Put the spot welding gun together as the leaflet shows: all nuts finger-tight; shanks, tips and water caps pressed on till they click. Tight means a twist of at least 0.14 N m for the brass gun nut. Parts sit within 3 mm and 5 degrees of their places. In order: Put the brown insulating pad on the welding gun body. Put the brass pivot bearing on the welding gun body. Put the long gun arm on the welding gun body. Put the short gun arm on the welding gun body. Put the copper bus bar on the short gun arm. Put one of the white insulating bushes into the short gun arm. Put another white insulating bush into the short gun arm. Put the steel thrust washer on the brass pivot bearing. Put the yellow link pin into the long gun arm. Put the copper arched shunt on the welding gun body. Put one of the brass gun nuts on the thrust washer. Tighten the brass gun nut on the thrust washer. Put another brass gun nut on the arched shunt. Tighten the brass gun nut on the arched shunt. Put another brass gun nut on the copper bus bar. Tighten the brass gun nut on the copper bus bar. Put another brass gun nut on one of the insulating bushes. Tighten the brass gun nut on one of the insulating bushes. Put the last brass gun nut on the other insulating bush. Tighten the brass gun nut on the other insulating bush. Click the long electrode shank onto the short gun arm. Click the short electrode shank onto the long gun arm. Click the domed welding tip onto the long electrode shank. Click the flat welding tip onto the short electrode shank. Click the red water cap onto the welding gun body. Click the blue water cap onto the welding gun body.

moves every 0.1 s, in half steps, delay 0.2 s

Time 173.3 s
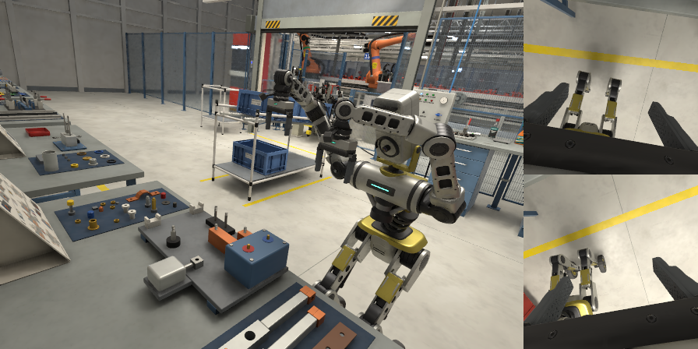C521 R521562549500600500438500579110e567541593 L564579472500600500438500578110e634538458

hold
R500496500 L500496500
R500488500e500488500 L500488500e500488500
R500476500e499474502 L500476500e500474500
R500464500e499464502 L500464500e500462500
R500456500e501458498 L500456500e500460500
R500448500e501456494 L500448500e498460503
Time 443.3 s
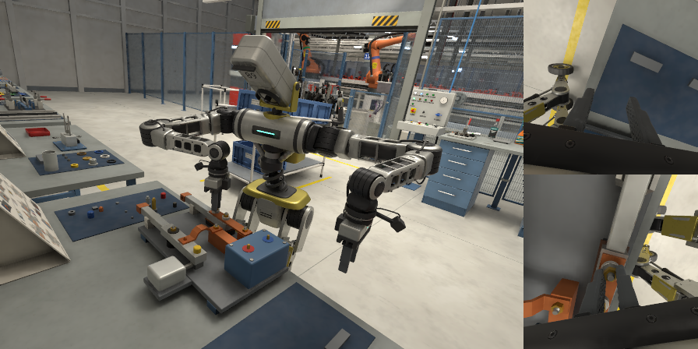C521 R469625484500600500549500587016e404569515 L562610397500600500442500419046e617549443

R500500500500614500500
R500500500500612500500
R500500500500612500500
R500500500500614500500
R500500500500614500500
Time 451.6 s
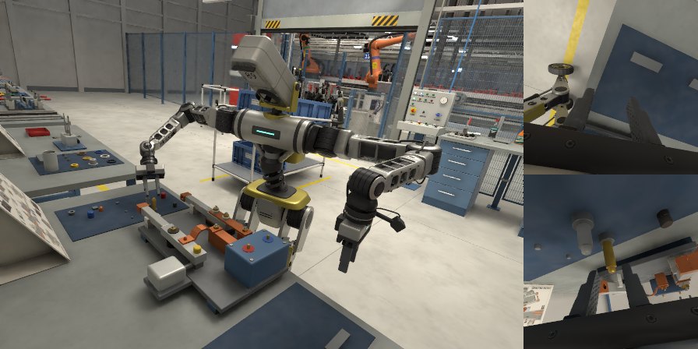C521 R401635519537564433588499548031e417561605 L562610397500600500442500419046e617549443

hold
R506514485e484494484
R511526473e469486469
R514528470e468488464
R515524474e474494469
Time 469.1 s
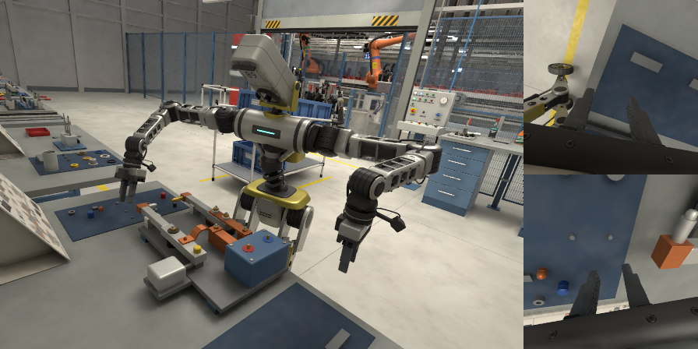C521 R381633496485590460582489444031e401557584 L562610397500600500442500419046e617549443

R459514503491572520500
R455516509494580524500
R452514511496588527500e479536434
R452514514501590526500e479542413
R456512516505590527500
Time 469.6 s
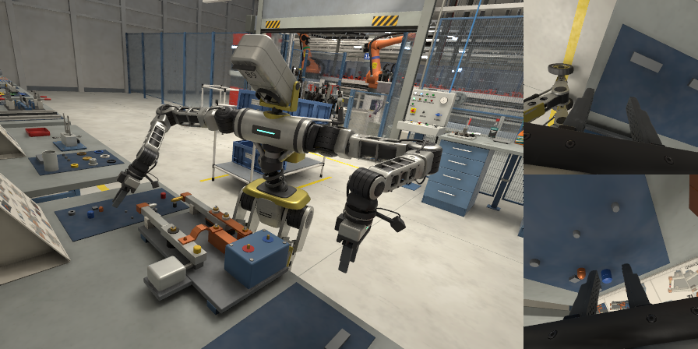C521 R369637498444580481525495403031e398563574 L562610397500600500442500419046e617548443

R460514518509588526500
R469512518512580521500
R479508515512562514500
R489504509508540509500
R495502504504518505500
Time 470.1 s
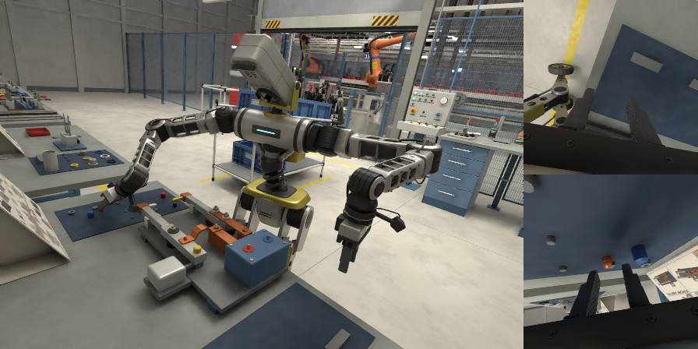C521 R360640502434566535453500412031e397576549 L562610397500600500442500419046e617548443

hold
hold
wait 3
R499500498
hold
hold
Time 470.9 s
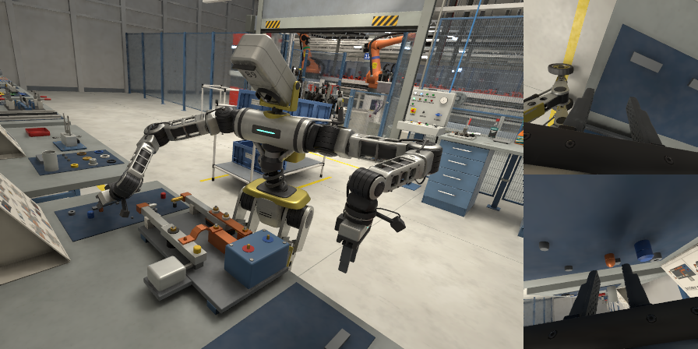C521 R359640502435564542446500416031e397577546 L562610397500600500442500419046e617548443

R500500500
hold
R495506504
R483518511
R474526519
R474528519
R479522515
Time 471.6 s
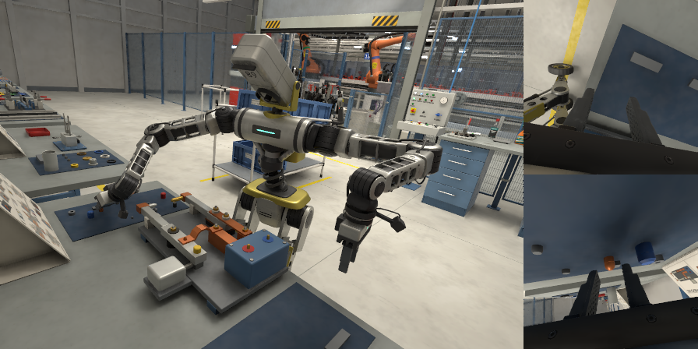C521 R355645505436564542446500416031e397578547 L562610397500600500442500419046e617548443

R488512507
hold
hold
R502500499500500500468
hold
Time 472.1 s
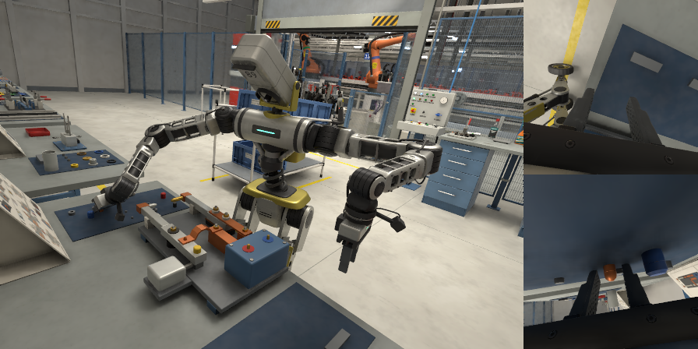C521 R353647507435564542446500416031e398578547 L562610397500600500442500419046e617548443

hold
hold
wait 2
R503476500499498498500
R509452498498494494500
R529446497489482481500
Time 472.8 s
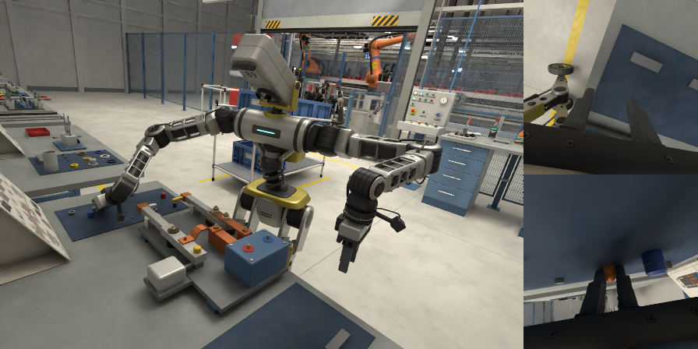C521 R353643506436565540447500415015e397578548 L562610397500600500442500419046e617548443

R553450492483468464500
R575456490482456450500
R592460486481448440500
R599460488486444433500
R603460492494442430500
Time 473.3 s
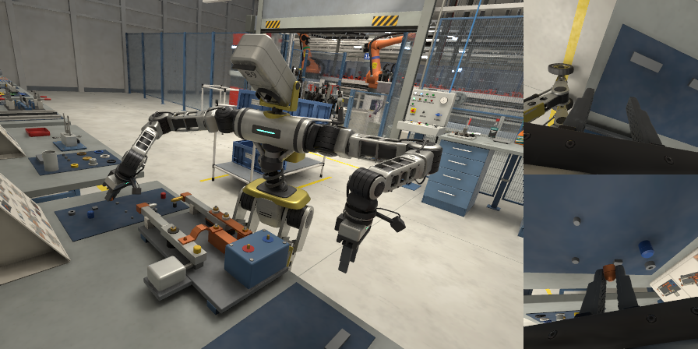C521 R369632504455589511478501403015e396565568 L562610397500600500442500419046e617548443

R604462494502444431500
R604468497508444431500
R604484499516444432500e490506466
R602504504523442434500e487520441
R597528507530444439500e489536421
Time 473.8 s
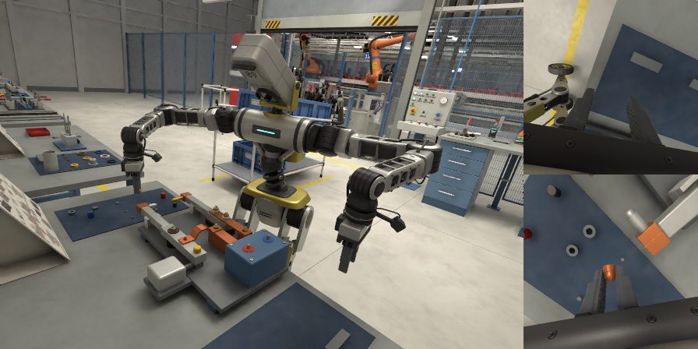C521 R398623503516599506532501405015e396561571 L562610397500600500442500419046e617548443

R590546511533448446500
R567546509528460461500
R544538505521474475500
R522522505511486488500
R507508502
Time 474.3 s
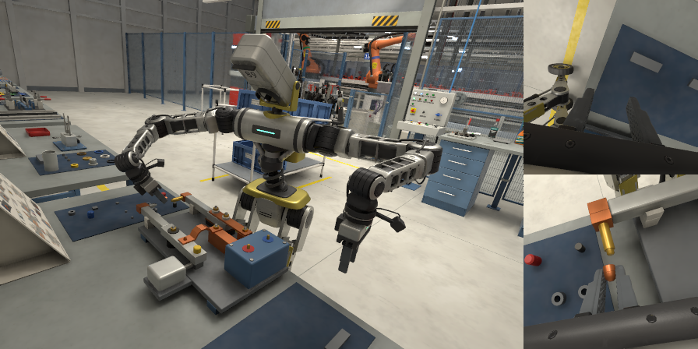C521 R419633505546578543569500427015e396572551 L562610397500600500442500419046e617548443

hold
hold
R504500505
R512500511
R514500514
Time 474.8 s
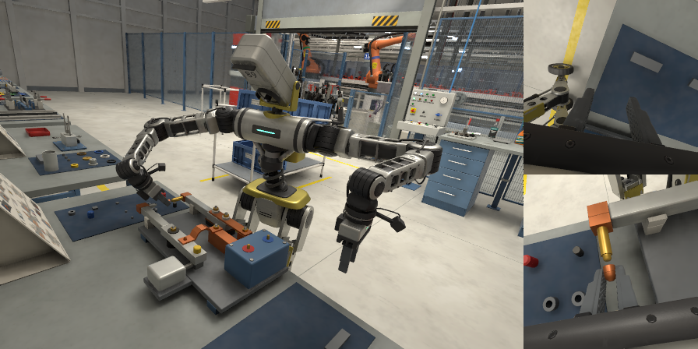C521 R420634506545577545570500429015e396573550 L562610397500600500442500419046e617548443

R514500514
R517500517500500497500
R522500520
R518500519
R514500514
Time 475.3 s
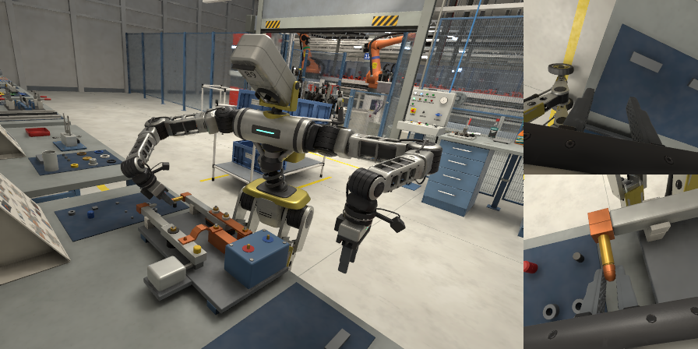C521 R422634508545578543570500429015e396572554 L562610397500600500442500419046e617548443

R507500505
R499500498
R497500497
R497500497
hold
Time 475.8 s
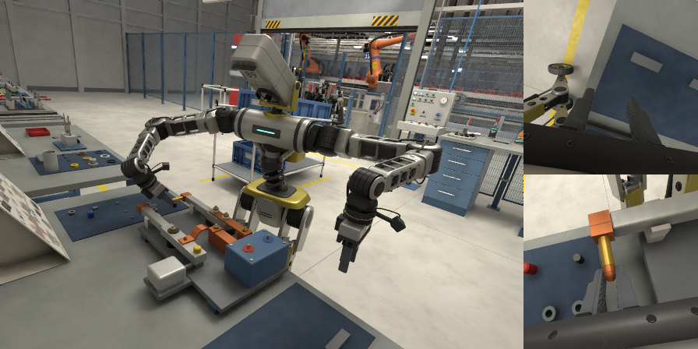C521 R422634508546577545570500429015e396572553 L562610397500600500442500419046e617548443

hold
R497500497500500500513
hold
hold
hold
R493490495
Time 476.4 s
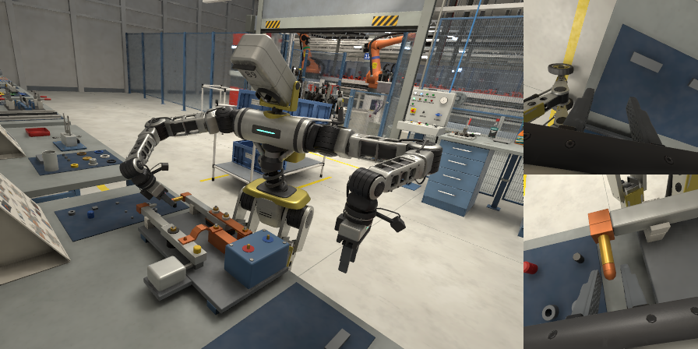C521 R422634507546576545570500429028e396572552 L562610397500600500442500419046e617548443

R483472483
R474460478495494504500
R467458483489482512500
R469470500475466520504
R476490518461448525500
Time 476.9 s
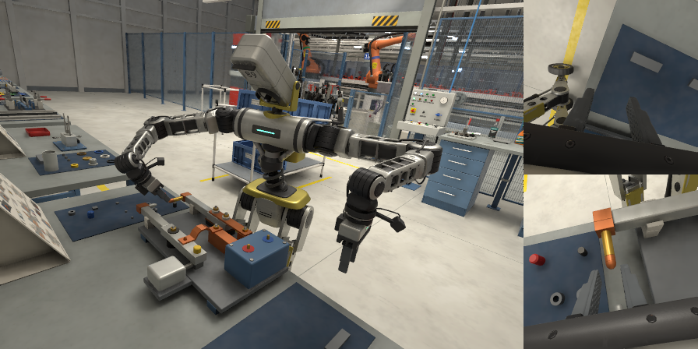C521 R416626504540580545575500434028e395570550 L562610397500600500442500419046e617548443

R481504527451438525500
R485506528445436522500
R486504527442436515500
R491502526441436507500
R496500524445436499500
